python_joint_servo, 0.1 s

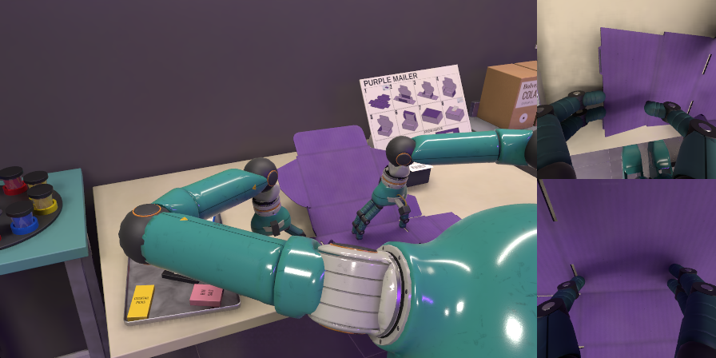R joints 105 48 -77 94 80 -78 -25, 557 -72 18, 14 4 -99, -8 100 3, 117, tips 0 -68 145, 12 66 147, -12 66 147. L joints 87 76 -61 111 -88 77 -32, 485 221 27, 1 -18 -98, 6 -98 18, 47, tips 0 31 129, 12 -34 131, -12 -34 132. Torso joints 382. Base. Camera -347 453 713, 85 -21 -48, -25 -97 -1
right.servo_j([1.838, 0.846, -1.349, 1.639, 1.404, -1.366, -0.430])
right.gripper.move(0.117)
right.move_thumb(0.000, -0.068, 0.145)
right.move_index(0.012, 0.066, 0.147)
right.move_middle(-0.012, 0.066, 0.147)
left.servo_j([1.514, 1.331, -1.071, 1.933, -1.536, 1.342, -0.563])
left.gripper.move(0.047)
left.move_thumb(0.000, 0.031, 0.129)
left.move_index(0.012, -0.034, 0.131)
left.move_middle(-0.012, -0.034, 0.132)
torso.move(0.382)
base.move(0.000, 0.000, 0.000)

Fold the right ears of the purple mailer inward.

right.servo_j([1.836, 0.824, -1.373, 1.630, 1.384, -1.378, -0.422])
right.gripper.move(0.114)
right.move_thumb(0.000, -0.067, 0.145)
right.move_index(0.012, 0.063, 0.149)
right.move_middle(-0.012, 0.067, 0.147)
left.servo_j([1.541, 1.319, -1.057, 1.937, -1.515, 1.359, -0.547])
left.gripper.move(0.035)
left.move_index(0.012, -0.022, 0.129)
left.move_middle(-0.012, -0.021, 0.128)
base.move(0.000, 0.000, -0.001)
